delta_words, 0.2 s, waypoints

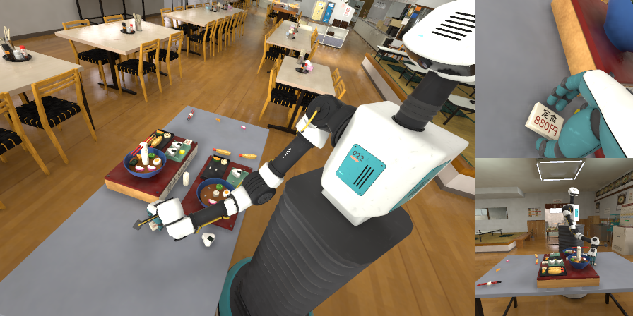R -189 821 509, 1 100 0, -63 0 78, 47, tips 15 16 124, 23 78 126, 6 77 125, -10 41 66, -21 39 60. Base. Camera 1602, 11 64 76, 99 -17 0

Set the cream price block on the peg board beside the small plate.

R down 6 near 1 tipaway 0 close 1t500500500i500501500m500501500r500500500l500500500 B500500500
